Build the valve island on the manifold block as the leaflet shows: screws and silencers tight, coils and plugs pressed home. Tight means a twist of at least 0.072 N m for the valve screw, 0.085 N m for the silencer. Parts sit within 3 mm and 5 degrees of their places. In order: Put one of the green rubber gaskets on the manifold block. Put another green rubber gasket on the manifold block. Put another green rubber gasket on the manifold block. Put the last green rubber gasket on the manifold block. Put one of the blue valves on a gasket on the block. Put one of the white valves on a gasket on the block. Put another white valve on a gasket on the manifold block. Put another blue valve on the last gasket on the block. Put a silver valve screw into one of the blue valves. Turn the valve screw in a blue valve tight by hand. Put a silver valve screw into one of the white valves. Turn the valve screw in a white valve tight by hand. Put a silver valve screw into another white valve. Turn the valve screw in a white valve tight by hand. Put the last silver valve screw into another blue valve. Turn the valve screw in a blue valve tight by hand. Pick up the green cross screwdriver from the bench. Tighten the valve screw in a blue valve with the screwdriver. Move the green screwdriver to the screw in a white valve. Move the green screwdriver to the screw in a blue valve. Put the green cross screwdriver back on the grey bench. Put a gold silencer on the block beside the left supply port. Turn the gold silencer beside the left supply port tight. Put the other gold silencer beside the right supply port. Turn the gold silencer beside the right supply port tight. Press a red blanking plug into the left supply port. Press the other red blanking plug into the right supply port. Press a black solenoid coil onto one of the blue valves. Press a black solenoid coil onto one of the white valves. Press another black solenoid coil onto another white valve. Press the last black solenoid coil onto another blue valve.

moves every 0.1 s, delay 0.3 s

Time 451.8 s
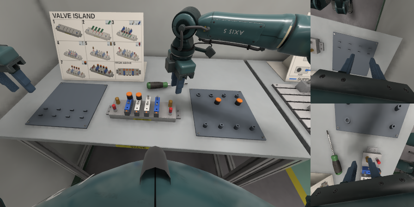C548 R525583344500600501527501404033e589526306 L399571327500600500400500507045e370527257 E500548

R553504504
R550511503
R545518502
R531521502e513507488
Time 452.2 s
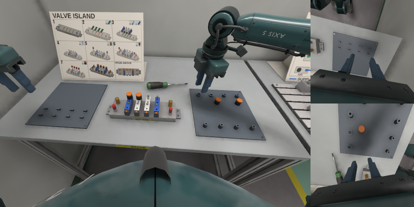C548 R548583345500600500527500404033e605528297 L399571327500600500400500507045e370527257 E500548

R515520501e506504494
R504513501
hold
R500500500
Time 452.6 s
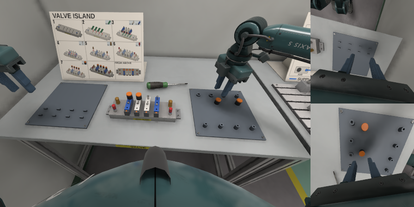C548 R567590346500600500527500404033e614531289 L399571327500600500400500507045e370527257 E500548

hold
R500500500
R500507500
R501515500
R501519500
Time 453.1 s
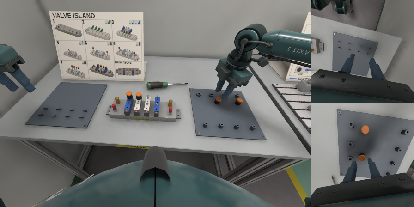C548 R568593346500600500527500404033e615532289 L399571327500600500400500507045e370527257 E500548

R500518501
R500515500
R500510500
R500505500
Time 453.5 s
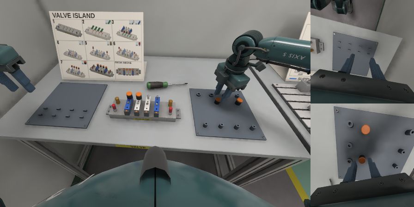C548 R569598346500600500527500404033e615534289 L399571327500600500400500507045e370527257 E500548

hold
hold
R500500500501500500477
hold
